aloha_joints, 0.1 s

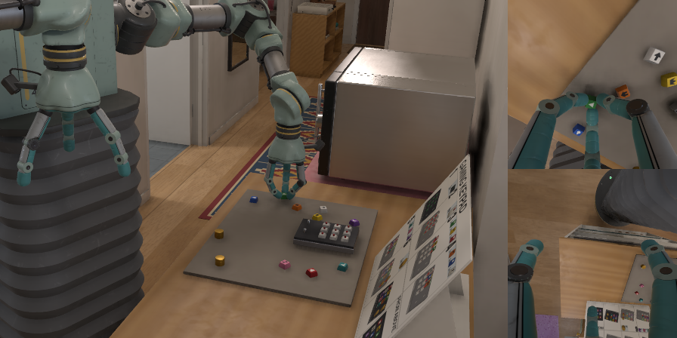R joints 109 39 -89 130 -106 111 145, 353 -144 320, 0 0 -100, 0 100 0, 142, tips 0 -82 147, 71 41 147, -71 41 147. L joints 51 91 -88 115 -125 66 15, 276 501 35, 0 0 -100, 100 8 0, 15, tips 0 15 147, 14 -8 146, -13 -8 146. Torso joints 502. Base. Camera 1136 -648 690, -59 71 -38, 76 65 4
[0.892, 1.591, -1.534, 2.000, -2.178, 1.155, 0.262, 0.10, 0.000, 0.015, 0.147, 0.014, -0.008, 0.146, -0.013, -0.008, 0.146, 1.896, 0.681, -1.547, 2.268, -1.857, 1.929, 2.537, 1.00, 0.000, -0.082, 0.147, 0.071, 0.041, 0.147, -0.071, 0.041, 0.147, 0.502, 0.000, 0.000, 0.000]

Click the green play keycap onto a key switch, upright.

[0.929, 1.598, -1.487, 2.028, -2.171, 1.254, 0.333, 0.00, 0.000, 0.013, 0.146, 0.010, -0.006, 0.144, -0.009, -0.005, 0.145, 1.896, 0.682, -1.547, 2.268, -1.857, 1.929, 2.537, 1.00, 0.000, -0.082, 0.147, 0.071, 0.041, 0.147, -0.071, 0.041, 0.147, 0.502, 0.000, 0.000, 0.000]
